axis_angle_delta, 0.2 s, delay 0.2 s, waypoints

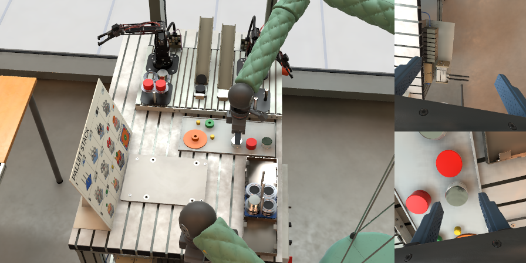R 679 -140 42, -1 0 -100, -10 99 0, 54. L 698 482 277, 0 0 -100, 0 100 0, 110. Base. Camera 566 1105 1601, 13 -61 -78, -98 -20 0

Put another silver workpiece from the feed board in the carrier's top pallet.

right position: 0.4 -0.6 -1.6; rotation: -0.36 -0.91 -0.20 0.3
left position: 0.0 0.1 -0.1
base: 0.0 0.1 0.0
